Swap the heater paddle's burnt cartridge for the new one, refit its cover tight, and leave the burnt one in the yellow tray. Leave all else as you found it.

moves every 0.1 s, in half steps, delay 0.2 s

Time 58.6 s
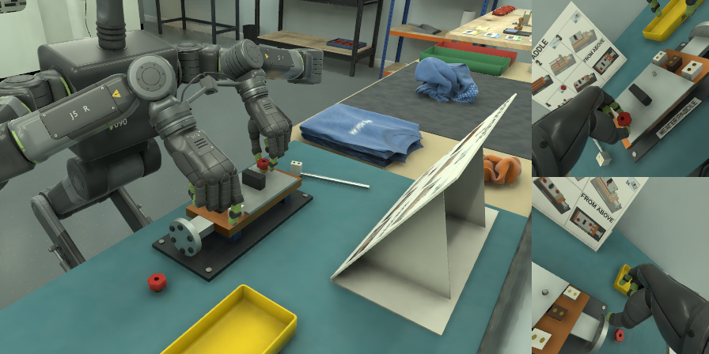C530 R478596389499600500579501439041t515508624i515586626m506544574r490540566l478539559e388574379 L498606449500600500436500577015t515475625i515433626m506456574r490459566l479461560e525576533

L497496500500448500500t502482495i503517495m500500497r500500497l501500497e493474459
L497496500500434500500i503517495m500500497r500500497e486446449
L496494501499438498500m500500497l501499498e481426455
L497482500499460498500m500500497r500500497l500500498e482428474
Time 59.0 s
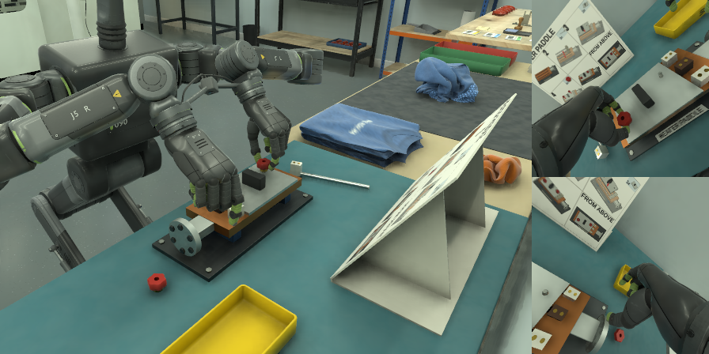C530 R478596389499600500579501439041t515508624i515586626m506544574r490540566l478539559e388574379 L499606449500600500416500554013t514473624i516434625m506456570r490460562l479461556e523571526

L499468498e485438493
L506458501t504483496m500500497r500499497l500500498e491448511
R500498507 L520456508500504500500e496462525
R508498529 L552466512500514500500i501516495m500500497r500499498l500499498e509492552
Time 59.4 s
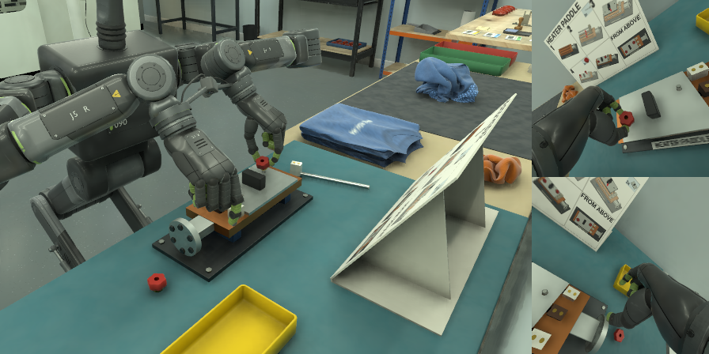C530 R478597389499600500579501439041t515508624i515586626m506544574r490540566l478539559e388574379 L498602449500600500408501539009t514471623i517436625m506456567r490460559l479461554e520558524

R516500557 L583484518500522500500e519520572
R528500585 L602494524500526500500t503484495m500499498r499499498l500499499e518528582
R534498605 L602496527500526500500t502483495i503517495m500499498l500499499e515536577
R538494610 L593504525500526500500
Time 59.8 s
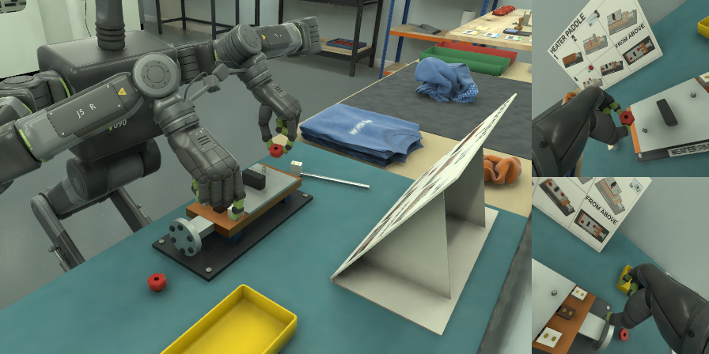C530 R480597396500600500579501439041t515508624i515586626m506544574r490540566l478539559e394574381 L511597451500600500413500549009t516471624i515437625m506456564r490459557l479460552e523559538

R538490607 L584518522499522498500
R538492603 L560542516499516498500
R533496596 L536564509499510498500
R524498576e555486537 L514580502500506500500
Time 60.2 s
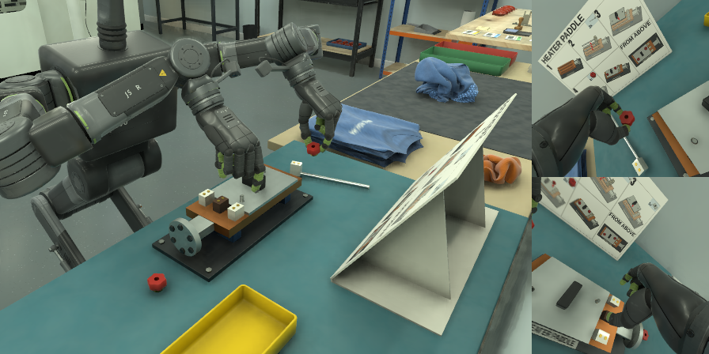C530 R489596422499600500579500439041t515508624i515586626m506544574r490540566l478539559e411571388 L532601456500600500423500564009t516471624i516437625m506455562r490458556l478459551e524567549

R512498552 L500584497
R504498527 L495568496499500498500
R499498508 L494548499
L497528502
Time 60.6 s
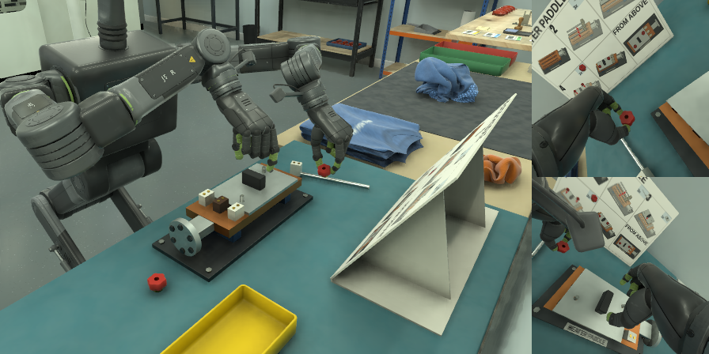C530 R493596434499600500579501439041t515508624i515586626m506544574r490540566l478539559e420568394 L534618456500600500425500566009t516470624i516437625m506455562r490458556l478459551e525575551

L498520504
L498514501
L498510501
L497506500
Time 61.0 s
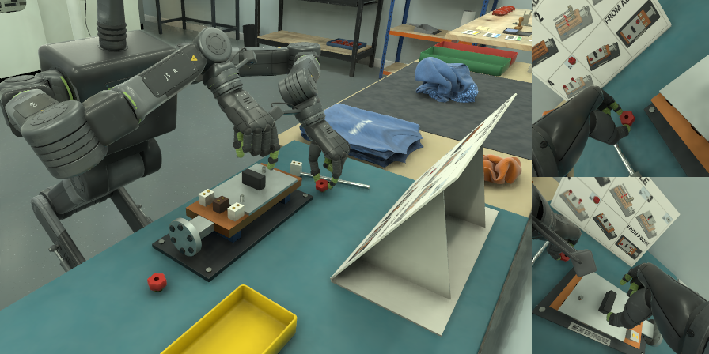C530 R493596434499600500579501439041t515508624i515586626m506544574r490540566l478539559e420568394 L534623457501600500425501566009t516471624i516437625m506455562r490458556l478459551e525577552

hold
hold
hold
hold
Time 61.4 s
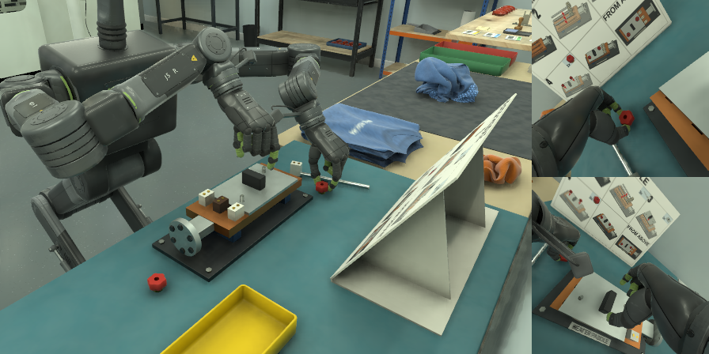C530 R493596434499600500579501439041t515508624i515586626m506544574r490540566l478539559e420569394 L534624457501600500425501566009t516470624i516437625m506455562r490458556l478459551e525578552

hold
R496498498 Lt500483495r500499500l500499500
R495498496
hold
hold
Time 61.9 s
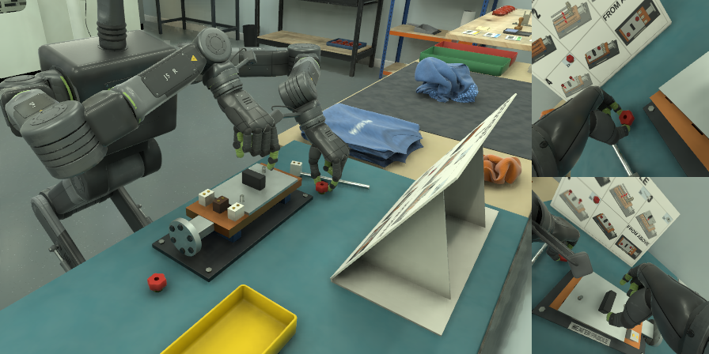C530 R493596433499600500579501439041t515508624i515586626m506544574r490540566l478539559e420569394 L534624457501600500425501566009t515470624i516437625m506455562r490457556l478458551e525578552

hold
R496516501
R496532501
R496538501
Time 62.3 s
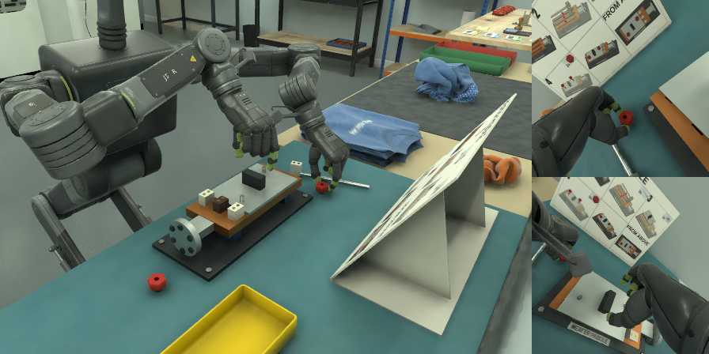C530 R493597433499600500579501439041t515508624i515586626m506544574r490540566l478539559e420569394 L534624457500600500425501566009t515470624i516437625m507455562r490457556l478458551e525578552

R496532501
R494526499
R493522497
R494514499
